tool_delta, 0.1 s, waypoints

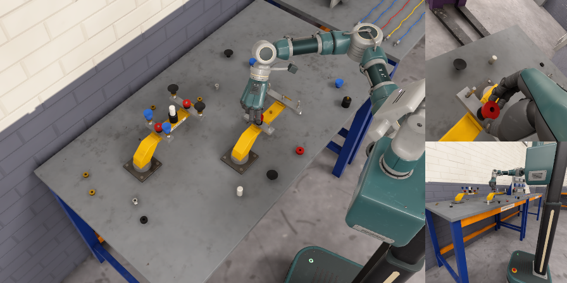R 138 1149 920, 7 100 -1, -37 1 -93, 21, tips 16 28 124, 23 65 125, 6 63 124, -10 43 57, -22 41 51. Base. Camera 2155, -1 82 58, 100 2 0

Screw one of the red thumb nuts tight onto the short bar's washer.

R500500504500500500486t501507498i499495499m500500500r500500500l501500501 B500500500
